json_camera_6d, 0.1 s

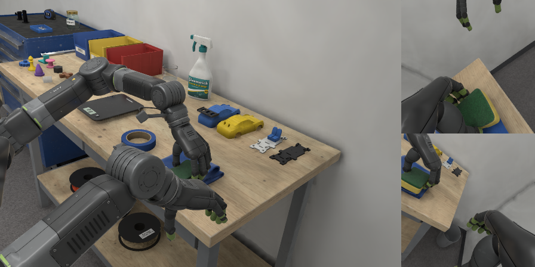R -18 180 702, 3 84 54, 81 -34 48, 80, tips 15 -1 124, 21 94 126, 4 95 126, -13 95 121, -28 96 107. L -37 113 946, -8 87 48, -71 -39 59, 48, tips 16 -9 125, 21 -72 126, 4 -71 126, -13 -67 122, -28 -67 109. Camera 595, 8 -88 -47
{"right": {"position": [-0.018, 0.180, 0.702], "rotation": [-0.590, -0.424, 0.687, 0.806, -0.343, 0.482], "gripper": 0.080, "thumb": [0.015, -0.001, 0.124], "index": [0.021, 0.094, 0.126], "middle": [0.004, 0.095, 0.126], "ring": [-0.013, 0.095, 0.121], "little": [-0.028, 0.096, 0.107]}, "left": {"position": [-0.037, 0.113, 0.946], "rotation": [-0.700, 0.298, -0.649, -0.710, -0.387, 0.589], "gripper": 0.048, "thumb": [0.016, -0.009, 0.125], "index": [0.021, -0.072, 0.126], "middle": [0.004, -0.071, 0.126], "ring": [-0.013, -0.067, 0.122], "little": [-0.028, -0.067, 0.109]}}

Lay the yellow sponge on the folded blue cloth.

{"right": {"position": [-0.018, 0.180, 0.702], "rotation": [-0.590, -0.424, 0.687, 0.807, -0.343, 0.482], "gripper": 0.080, "thumb": [0.015, -0.001, 0.124], "index": [0.021, 0.094, 0.126], "middle": [0.004, 0.095, 0.126], "ring": [-0.013, 0.094, 0.121], "little": [-0.028, 0.096, 0.107]}, "left": {"position": [-0.036, 0.120, 0.950], "rotation": [-0.700, 0.297, -0.650, -0.710, -0.386, 0.589], "gripper": 0.033, "thumb": [0.015, -0.016, 0.124], "index": [0.021, -0.070, 0.125], "middle": [0.004, -0.069, 0.125], "ring": [-0.013, -0.066, 0.122], "little": [-0.028, -0.067, 0.109]}}
